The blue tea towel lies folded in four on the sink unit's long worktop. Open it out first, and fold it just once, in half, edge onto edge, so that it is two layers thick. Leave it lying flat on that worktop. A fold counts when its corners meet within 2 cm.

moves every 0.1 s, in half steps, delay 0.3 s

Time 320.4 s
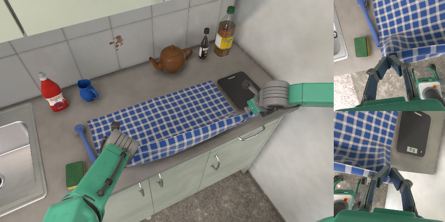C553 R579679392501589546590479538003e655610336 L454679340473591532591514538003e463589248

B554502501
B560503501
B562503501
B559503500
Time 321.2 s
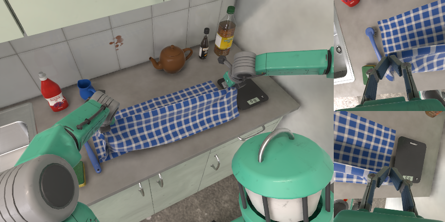C553 R562679427501589546590479538003e639610368 L437679375473591532591514539003e448589280

hold
hold
hold
hold
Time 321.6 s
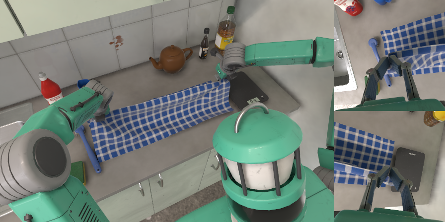C553 R557679435501589546590479539003e634610379 L432679384473591532591514539003e442588291

hold
hold
hold
hold
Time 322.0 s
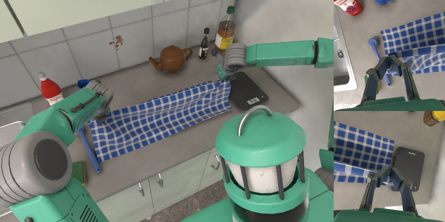C553 R557679435501589546590479539003e634610379 L432679383473591532591514539003e442589291

hold
hold
hold
hold
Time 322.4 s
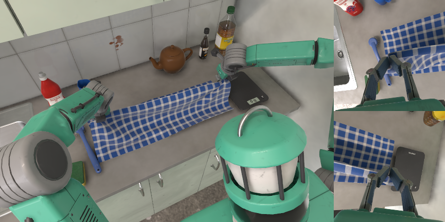C553 R557679435501589546590479539003e634610379 L433679383473591532591514539003e442589291

hold
hold
hold
hold
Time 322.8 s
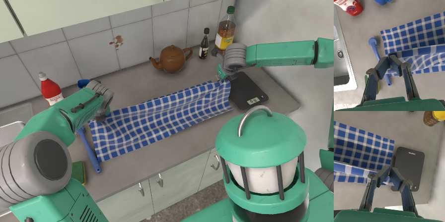C553 R557679435501589546590479539003e634610379 L433679383473591532591514539003e442589291

R493506512 L495506509
R486516529498500499500 L491518525497500501500
R476530551495502497500 L485532544493500501500
R468540565495502497500 L479542557493498501500
